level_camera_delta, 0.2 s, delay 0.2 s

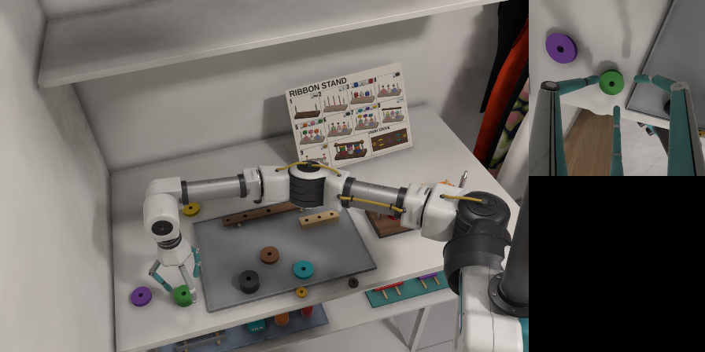R -282 1083 695, 1 100 -1, 100 -1 4, 75, tips 0 -44 199, 38 22 199, -39 22 199. Base. Camera 1133, -5 70 71, 100 7 0

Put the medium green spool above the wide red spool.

R490503497501500501501t500500500i500500500m500500500 B500500500
